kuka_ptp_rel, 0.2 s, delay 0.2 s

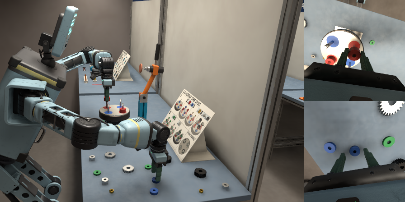R joints 111 56 -92 74 -92 81 -161, 575 -440 38, 0 0 -100, 0 100 0, 56. L joints 138 35 -95 116 -72 89 -100, 423 120 213, 0 -1 -100, 0 100 -1, 35. Torso joints 392. Base. Camera 247 -1392 719, 27 91 -32, 96 -27 6

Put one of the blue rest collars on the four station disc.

R: PTP_REL {A1 -0.25, A2 -0.15, A3 -0.03, A4 -0.24, A5 -0.06, A6 -0.26, A7 -0.07}
R: GRIP(48.6)
L: PTP_REL {A1 -0.52, A2 0.03, A3 -0.25, A4 0.22, A5 -0.62, A6 -0.36, A7 0.13}
L: GRIP(0.3)
